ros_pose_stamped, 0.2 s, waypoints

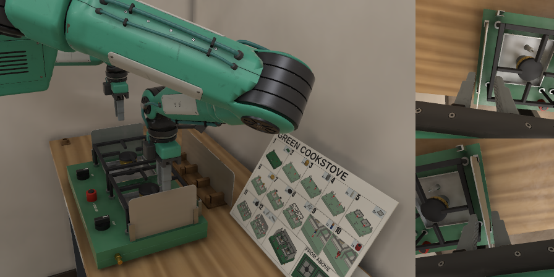R 349 -133 209, 0 0 -100, -5 -100 0, 21. L 378 309 223, 0 0 -100, -10 -100 0, 30. Base. Camera 32 -901 717, 45 79 -42, 87 -48 3
right_pose: {position: {x: 0.3494, y: -0.1333, z: 0.2093}, orientation: {x: 1.000, y: -0.023, z: 0.000, w: 0.002}}
right_gripper: {position: 0.0212}
left_pose: {position: {x: 0.3781, y: 0.3094, z: 0.2230}, orientation: {x: 0.999, y: -0.049, z: 0.000, w: 0.000}}
left_gripper: {position: 0.0299}
base: {forward: 0.0000, left: 0.0000, turn_left: 0.000}

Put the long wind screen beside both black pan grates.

right_pose: {position: {x: 0.3540, y: -0.1380, z: 0.2265}, orientation: {x: 1.000, y: 0.004, z: -0.001, w: 0.002}}
right_gripper: {position: 0.0553}
left_pose: {position: {x: 0.4012, y: 0.2966, z: 0.2317}, orientation: {x: 0.994, y: -0.113, z: 0.000, w: 0.001}}
base: {forward: 0.0001, left: 0.0001, turn_left: 0.000}
